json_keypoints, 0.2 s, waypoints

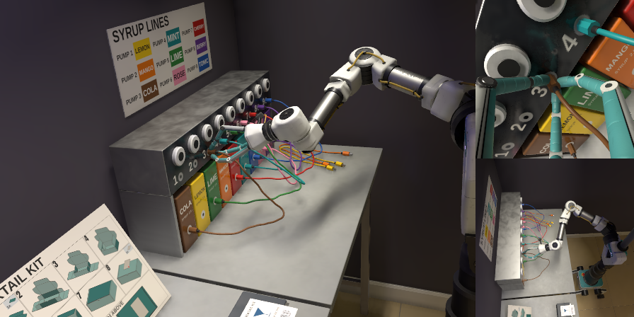R 776 -73 1118, 92 0 -39, -39 -1 -92, 10, tips 0 -14 195, 6 6 198, -7 7 197. Base. Camera 128 1101 1681, 40 -82 -41, -91 -39 -10
{"arm": {"points": [665.8, -73.2, 1164.4, 782.2, -72.8, 1131.6, 770.7, -73.0, 1104.4], "thumb": [0.0, -14.3, 195.2], "index": [6.1, 6.3, 197.6], "middle": [-7.3, 7.5, 197.3]}, "base": [0.0, 0.0, 0.000]}

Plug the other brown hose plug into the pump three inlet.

{"arm": {"points": [666.3, -73.2, 1162.7, 789.9, -73.4, 1146.9, 763.7, -73.6, 1085.0], "thumb": [0.0, 14.1, 183.2], "index": [-33.4, -20.0, 170.8], "middle": [31.6, -18.8, 172.2]}, "base": [0.2, 0.0, 0.000]}
